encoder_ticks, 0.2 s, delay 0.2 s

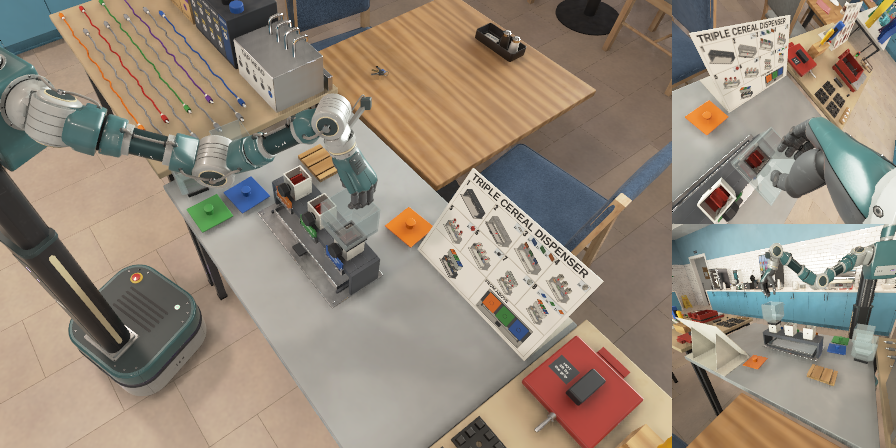R joints 49 47 40 63 -18 -107 28, 382 -716 361, 5 27 -96, -8 -96 -28, 28, tips 15 25 124, 21 69 126, 4 69 125, -13 69 121, -27 71 109. Torso joints 790. Base. Camera -283 -1125 1320, 48 33 -82, 57 -82 0
2607,2583,2498,2768,1839,830,2367,28,15,25,124,21,69,126,4,69,125,-13,69,121,-27,71,109,790,0,0,2048

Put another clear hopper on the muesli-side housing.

2463,2411,2500,3066,1890,763,2269,28,15,25,124,21,69,126,4,69,125,-13,69,121,-27,71,109,790,0,0,2048
